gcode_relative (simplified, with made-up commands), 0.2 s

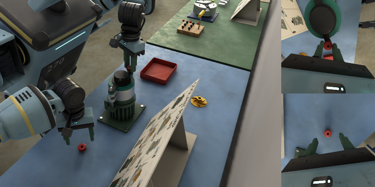R 382 -249 60, 1 1 -100, -75 -66 -1, 70. L 413 42 201, -1 -1 -100, -92 40 0, 29. Base. Camera 793 -614 707, -34 68 -65, 88 47 3

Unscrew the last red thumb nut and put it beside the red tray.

T2 G91 G1 X-0.2 Y0.5 Z0.1 A0.0 B0.3 C0.3 S43.6
